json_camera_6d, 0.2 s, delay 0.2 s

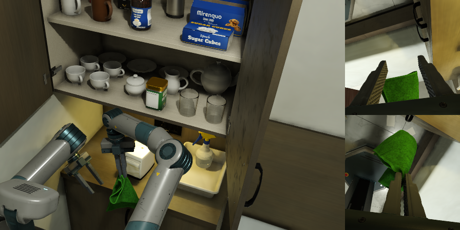R -207 247 1435, 8 90 42, 100 -5 -8, 6. L -366 344 1644, 58 80 15, 50 -49 72, 60. Camera 1313, 7 -82 -57
{"right": {"position": [-0.207, 0.247, 1.435], "rotation": [0.049, -0.428, 0.903, 0.996, -0.052, -0.078], "gripper": 0.006}, "left": {"position": [-0.366, 0.344, 1.644], "rotation": [-0.648, 0.343, 0.680, 0.496, -0.488, 0.718], "gripper": 0.060}}

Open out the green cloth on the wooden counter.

{"right": {"position": [-0.217, 0.251, 1.431], "rotation": [0.419, -0.350, 0.838, 0.908, 0.157, -0.389], "gripper": 0.005}, "left": {"position": [-0.353, 0.355, 1.646], "rotation": [-0.558, 0.451, 0.696, 0.511, -0.474, 0.717], "gripper": 0.060}}
